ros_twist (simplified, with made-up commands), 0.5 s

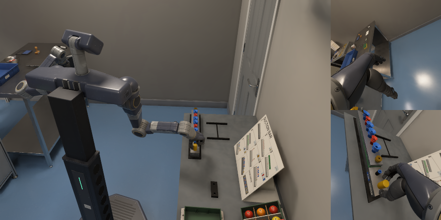R 273 -526 924, 1 0 -100, 89 -45 1, 33, tips 15 22 125, 24 71 125, 6 70 125, -10 40 66, -21 39 60. L 425 451 1184, 0 -1 -100, -82 -57 0, 96, tips 15 12 123, 21 -106 124, 4 -106 125, -13 -107 122, -28 -104 102. Base. Camera -927 -802 2023, 77 30 -56, 35 -94 -2

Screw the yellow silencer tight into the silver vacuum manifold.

right_twist: {linear: {x: 0.000, y: 0.000, z: 0.000}, angular: {x: 0.00, y: 0.00, z: -0.01}}
right_gripper: {position: 0.005}
right_thumb: {thumb_x: 0.001, thumb_y: 0.029, thumb_z: -0.005}
right_index: {index_x: 0.000, index_y: -0.017, index_z: 0.000}
right_middle: {middle_x: 0.000, middle_y: -0.017, middle_z: -0.003}
right_ring: {ring_x: 0.000, ring_y: 0.000, ring_z: -0.004}
right_little: {little_x: -0.002, little_y: 0.000, little_z: -0.003}
left_twist: {linear: {x: 0.000, y: 0.000, z: 0.000}, angular: {x: 0.00, y: 0.00, z: 0.00}}
left_gripper: {position: 0.096}
left_thumb: {thumb_x: 0.000, thumb_y: 0.000, thumb_z: 0.000}
left_index: {index_x: 0.000, index_y: 0.000, index_z: 0.000}
left_middle: {middle_x: 0.000, middle_y: 0.000, middle_z: 0.000}
left_ring: {ring_x: 0.000, ring_y: 0.000, ring_z: 0.000}
left_little: {little_x: 0.000, little_y: 0.000, little_z: 0.000}
cmd_vel: {linear: {x: 0.000, y: 0.000}, angular: {z: 0.000}}
